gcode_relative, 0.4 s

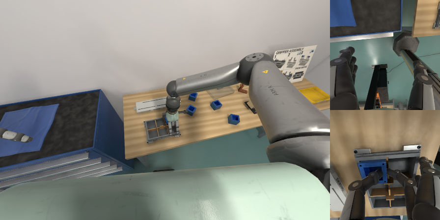R 474 -68 53, 0 1 -100, -98 -17 0, 3, tips 0 -12 143, 23 80 145, 0 8 146, -23 79 144. L 266 474 406, 0 0 -100, 0 -100 0, 126, tips 0 76 145, 23 -74 147, 0 -74 147, -23 -74 147. Base. Camera 125 -3 719, 56 -4 -83, -7 -100 0

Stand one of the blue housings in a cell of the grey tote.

T1 G91 G1 X0.2 Y0.2 Z-0.9 A0.0 B0.0 C0.0 S5.8
T1 M100 (thumb) 0.0 -29.7 18.0
T1 M100 (middle) 0.0 44.2 33.1
